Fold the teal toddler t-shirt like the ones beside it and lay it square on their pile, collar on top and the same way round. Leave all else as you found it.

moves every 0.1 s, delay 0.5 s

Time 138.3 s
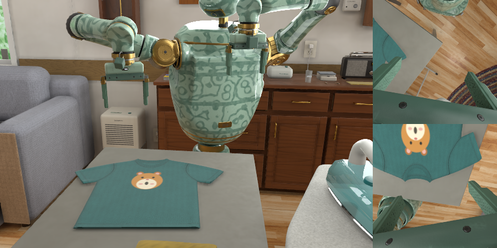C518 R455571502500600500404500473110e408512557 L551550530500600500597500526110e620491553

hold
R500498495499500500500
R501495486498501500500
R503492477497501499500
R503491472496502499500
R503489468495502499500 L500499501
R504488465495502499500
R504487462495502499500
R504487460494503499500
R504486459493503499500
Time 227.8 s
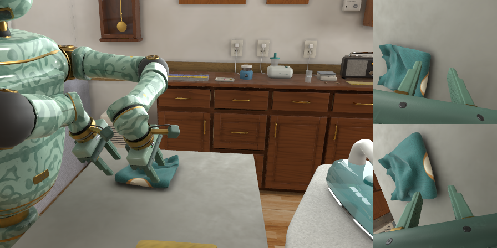C518 R450603464539583539476550417045e430539372 L483603452527586544476550417044e477543499

R501511509506500497500 L500511511506500497500
R502511509506500497500 L500510511506499498500
R502510508506499497500 L500509511505499498500
R501509507504499498500 L500508509504500498500
R500507506503500498500 L500506507503500499500
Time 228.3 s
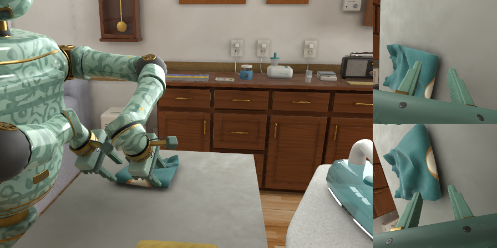C518 R451608468543576550481561423045e427552369 L483608458531578555481562424044e475542496

R500505505503500499500 L500504506503500499500
R501503503 L500503504
hold
hold
hold
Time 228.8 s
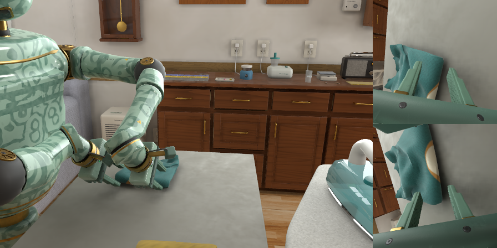C518 R452614472546569557484569429045e424563369 L483614463533571562484569430044e475543494

R499500501 L499500501
R499501501 L499501501
R499502502 L500502502
R500503502500500499500 L500502503
R500503503 L500502504
R500503503 L500502504
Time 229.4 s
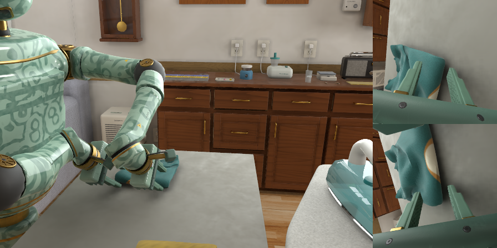C518 R452615473546567558484570431045e423566370 L483615465534569563484571431044e474544494

R501503504 L501501504
R501503506 L501500504
R501503508 L501500505
R502503510 L501500506
R502503510 L502500507
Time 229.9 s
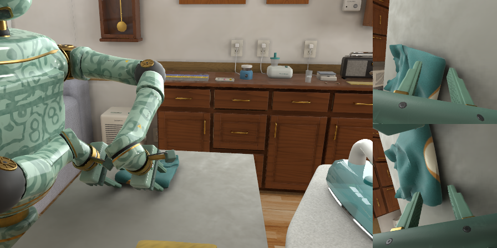C518 R452616474547567558485571431045e423567370 L483616466534569563484571431044e475545495

R503503510502500500500 L502500507
R503503510 L501500506
R503503510 L501500506
R503503510 L502500506
R503503509 L502499506
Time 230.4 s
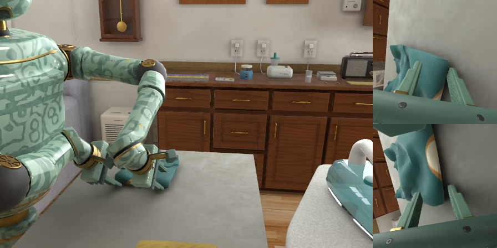C518 R452616476547568557485570430045e424568372 L484616468534569563484571431044e475545497

L501499504
R502503506
R502503506 L500500501
hold
R502503505
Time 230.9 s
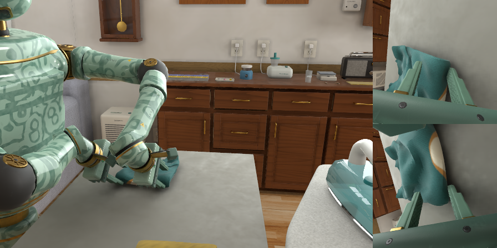C518 R453616479546568557485570430045e425568375 L485616471534569563484571431044e477545499

hold
hold
R502503506503500500500 L501500502
R503503506503500500495 L501500502500500500496
L501501501
R502503502502500499495 L500502499500500500494
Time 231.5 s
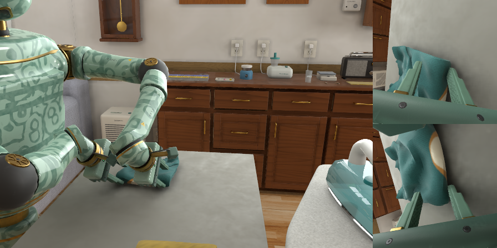C518 R453616479547568557485570430045e426569376 L485616471534569564484571431044e477545500

R501504500 L499502498
R500503498501500500494 L499502498500500500495
R500504498 L500502498
R500503498500500500496e499499497 L500502498500500500494
R499504497e499499497 L499502498
R499503497500500500495 L499502498500500500494
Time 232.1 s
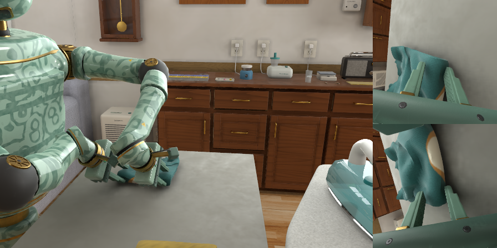C518 R454617480546567558485571431034e426570376 L485617472534569564485571431034e477545500

R499504496 L499502498
R500503496500500500495 L499502497500500500494
R499504495 L499502497
R499504496499500500496 L500502498500500500496
R499504496 L500502499
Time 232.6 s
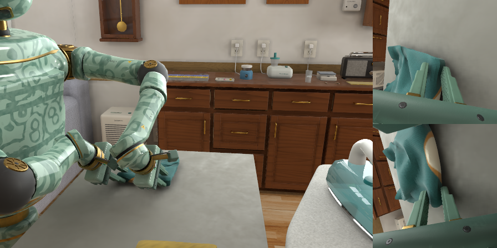C518 R454618480546566560485572432022e425570375 L485618470534569564484571431023e476546499

L499502499
R500504496 L499501499
L500500499500500500497
hold
hold
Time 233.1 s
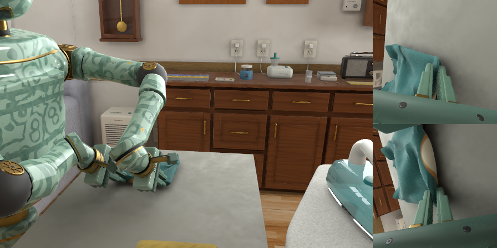C518 R453619479546565560485573433009e423571374 L485619469534569564485571431009e476547498

hold
hold
hold
hold
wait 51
L500500499
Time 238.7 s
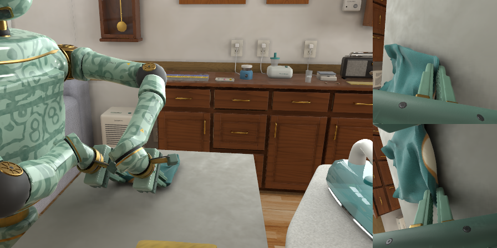C518 R453619479546565561485573433009e423571373 L484619469534569564485571431007e475548497

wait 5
R499502496 L500499499
R499499497 L500496499499500500500
R499495497497501500500 L499493500
R499490499496500500495 L499490500498500500500
R499486501496500501500 L500487500
R500485501497500501500 L500486500498500500500
R500484501497500500500e510483505 L500485500498500501500
R500484501497500500500e511481505 L500485500497500501500
R500484501496500501500 L500484500497499501500
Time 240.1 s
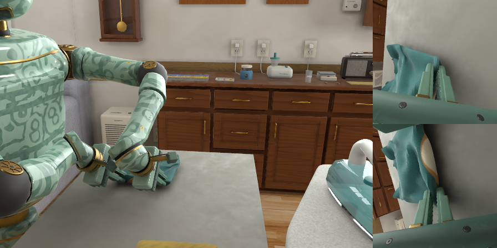C518 R453617478547566559485571432009e423570373 L484617468534570563484570431007e476546497

R499483500496500501500 L499484500496499501500e503491509
R499481499495500501500 L500482499495500501500
R500481499494500501500 L500482499495500501500
R501480499493500502500 L500481499494499501500
R500479499492500502500 L500480499493499501500
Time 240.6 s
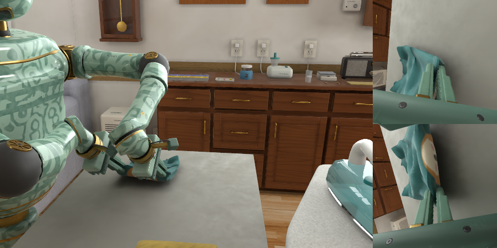C518 R453610478546570555484567428008e428562375 L485610468533573560484567427007e477540500

R500478499492499502500 L500479498492500502500
R500478498492499502500 L500478498492500502500
R500478497492500502500 L500478498492499502500
R500478497492500502500 L500479498492499501500
R501478497492500501500 L500480497492499501500
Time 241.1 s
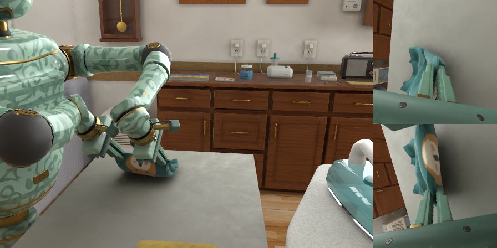C518 R453600477544576547483559421008e433550379 L485600468531580552483559421007e479534506

R500479497492499501500 L500480497493499502500
R500479496492499502500 L500480496493499502500
R500479496493500502500 L501479495492500501500e500495512
R501478494492500502500 L501479494492500501500e500497511
R501477492491499502500 L501478493492499502500
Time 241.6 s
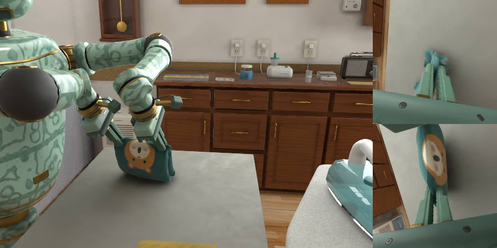C518 R453589476541584536482546413008e436533384 L485589467528587540482546413007e480528514

R500477490491499502500 L501477491491499502500
R500477489491499502500 L501477490491499502500
R501476489491499501500 L501477490491499502500
R501476489491499501500 L502477489491499501500
R501478489491499502500 L502478489491499501500
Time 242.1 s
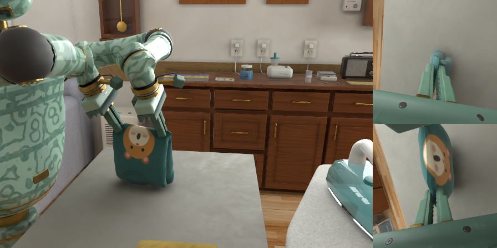C518 R454578473538589524482532407008e434518388 L485578464525593527482532407007e480524521

R500479489491499502500 L501479489491499501500
R500481489492500501500 L501481490492499501500
R500482490493500501500 L501483491493499501500
R500485491494499501500 L501485492494499501500
R500488493495499501500 L500488493495499501500
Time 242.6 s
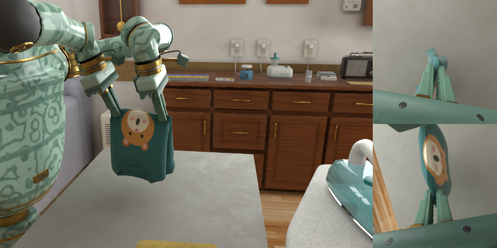C518 R454566467535593510483516403008e430505390 L486566458522597512483516403007e479520524

R500492495496500501500 L500492495
R500495497 L500495497498500500500
R500497499499500500500
L500499500
hold
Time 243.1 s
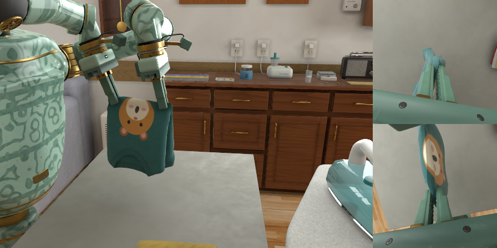C518 R455557462533594498485503401008e425496391 L487557454519598500484503401007e478518525

hold
hold
hold
L499499500
hold
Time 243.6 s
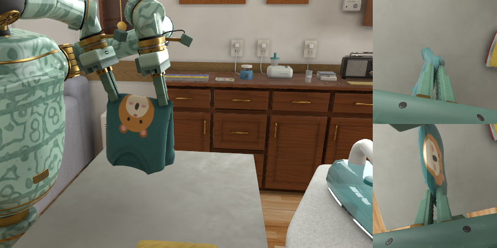C518 R455555461532595495484500401008e424494392 L487555452519598497484500401007e478518525

hold
hold
hold
hold
hold
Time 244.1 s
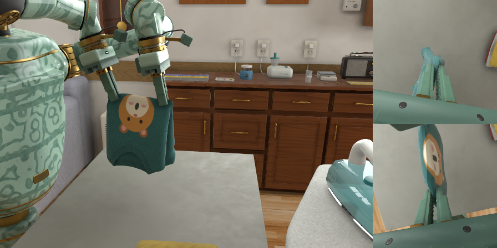C518 R455555461532594495484500401008e424494392 L487555452519598497484500401007e478518525

B501496500
B504486499
B508472498
B511458497
B513449496
B515445495
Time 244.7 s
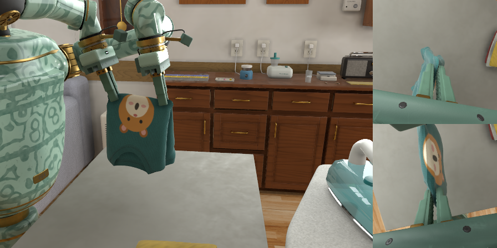C518 R455555461532594495484500401008e424494392 L487555452519598497484500401007e478518525

B515446496
B513451497
B510461497
B507474497
hold
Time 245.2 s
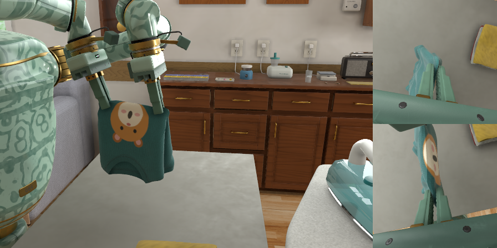C518 R453555439532594495483501401008e422494374 L485555431519598497483500401007e477518506

hold
hold
hold
hold
hold
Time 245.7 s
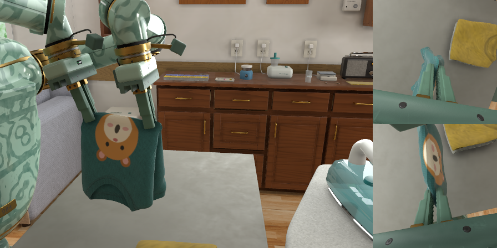C518 R451555417532594495482501402008e419494350 L483555408519598497482501402007e476518482

hold
hold
hold
hold
hold
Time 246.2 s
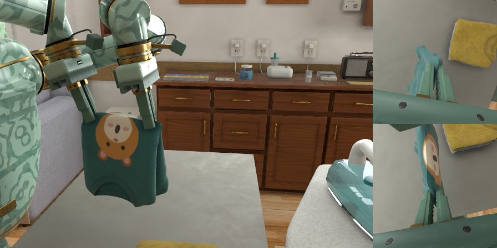C518 R451555417532594495482501402008e419494350 L483555408519598497482500402007e476518481

hold
hold
hold
hold
hold
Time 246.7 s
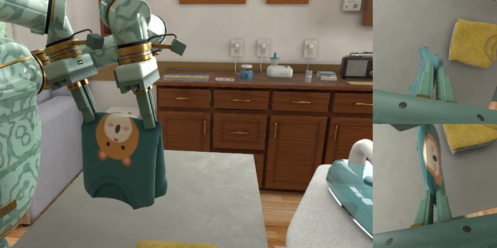C518 R451555418532594495482501402008e419494350 L483555409519598497482500402007e476518481

hold
hold
hold
hold
hold
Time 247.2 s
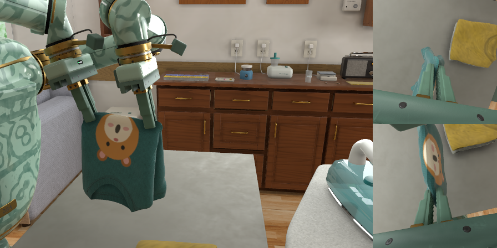C518 R451555418532594495482500402008e419494350 L483555409519598497482500402007e476518481

R501499498499500500500 L501499498499500500500
R502499495498500500500 L502499496498500500500
R504498492497500501500 L504499492497500500500
R506498488495499501500 L507498489495499501500
R508497484494499501500 L509497485494499501500
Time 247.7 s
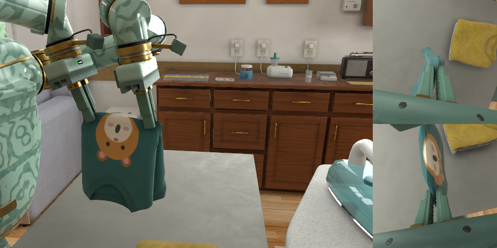C518 R451555418532594495482500402008e419494350 L483555409519598497482500402007e476518481

R510497481493500501500 L511497482493499501500
R511497479492500501500 L511497479492499501500
R512496477491499501500 L513497478491499501500
R513496475490499502500 L514497477490499501500
R513496473489499502500 L514497475489499501500
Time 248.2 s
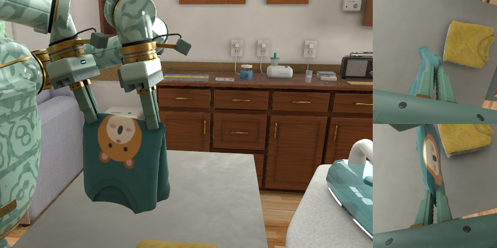C518 R454555413531594490483495402007e418494349 L485554405517598492483495402007e476519480

R513497473489499502500 L513497474489499501500
R512496473489499501500 L513497474489499500500
R511497474490499501500 L512497475490499500500
R511497475490499501500e501503497 L512497476490499501500
R509498477491499501500 L510498477490499501500
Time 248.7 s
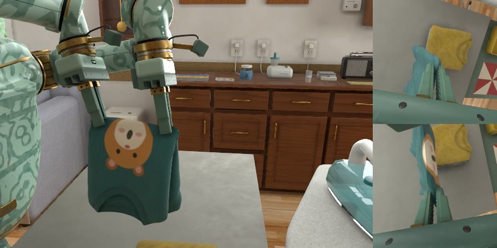C518 R460553401529593476485479403007e417493348 L492553393515596477485479403007e477525474

R508499478491499501500 L509499479490499500500
R506499479491500501500 L507499480491499500500
R505499479491500501500 L505499480492499500500
R505500478492499501500 L505500479491499500500
R505501477492499501500 L506501478491499501500
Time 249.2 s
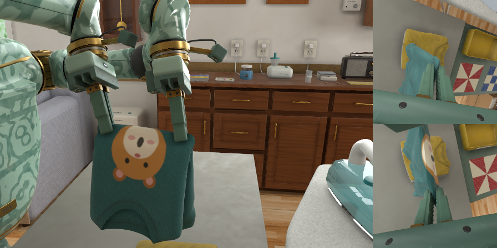C518 R467552387527587460488462408007e417494346 L499552380513591460487462408006e477531467

R505501477491499501500 L506502477491499501500
R504501477490499501500 L505502477491499500500
R504502477491499501500 L504501478490499500500
R504502476491499501500e501506493 L504502478490499500500
R503502476491500501500e501506493 L505502477491499500500
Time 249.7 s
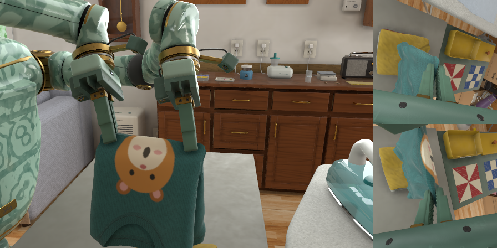C518 R471552376526581447490448415007e417494345 L503552369512584447489448415006e475536461

R503502477491500501500 L504502478491499501500
R503502479491499500500 L503501480491499501500
R503502481492499500500 L503502482492499500500
R502502483493499501500 L503502483493499500500
R502502484494500501500 L503502484494499500500
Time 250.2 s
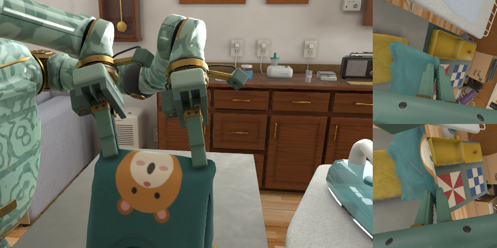C518 R474553363526572435492435425007e417496342 L506553356512574434492435425006e473541455

R501501486495500500500 L502501487494499500500
R501500489495500500500 L501500490495499500500
R500500493 L501500493
R500500496498500500500 L500500495498500500500
hold
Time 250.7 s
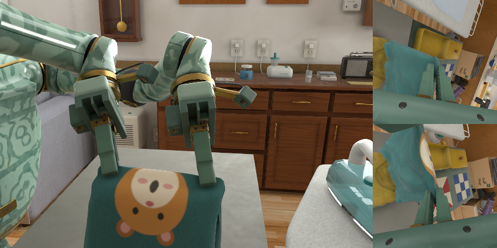C518 R476555352526563426494425434007e417498339 L508555346511565425494425434006e470544449

L500500500
hold
hold
hold
hold
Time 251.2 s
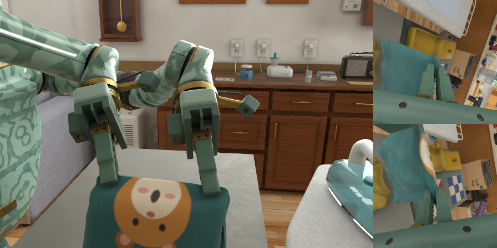C518 R476555348526558423494421439007e417500338 L508555342512560421495421439006e469545445

R499499500
R498499500
hold
R499499500
hold
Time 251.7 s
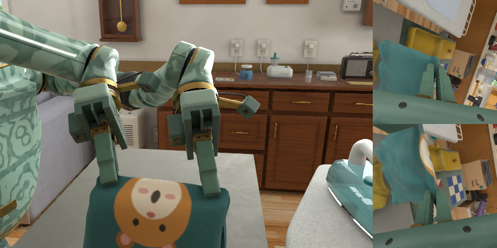C518 R476555348526558423494421439007e417500338 L508555342512560421495421439006e469545445

hold
hold
hold
hold
hold
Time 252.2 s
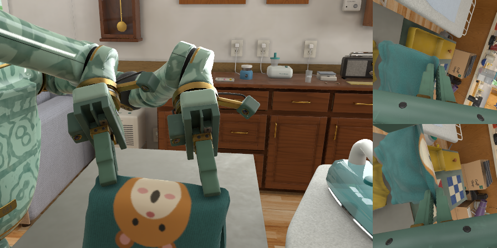C518 R476555347526558423494421439007e417499338 L508555342512560421495421439006e469545445

hold
R499501499 L499501499
R499503497 L499503497
R498507495 L499507495
R498510493 L499509493
R498512491e501512489 L499512491500499499500
R499513490e500513487 L499513491
R499513491500499500500e500509491 L499513491
R498512492e500508493 L499512492
R498510495 L498510495
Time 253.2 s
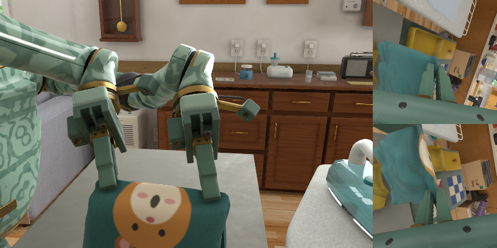C518 R476557346526558423494421439007e417500336 L508557341512560421494421439006e468546444

R499509497 L499509497
R500506500 L500505500
R499504504 L500504504
R500503509 L500503509
R500503513 L500503512
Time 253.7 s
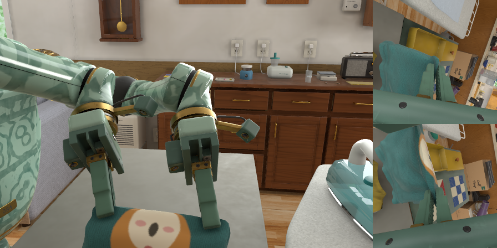C518 R476564341526558423495421438007e417506331 L508564336513560421494421439006e465547440

R500502515 L501503514
R501502515 L501502515
R501502515 L500503516
R500503515 L500503515
R500503514 L501504514
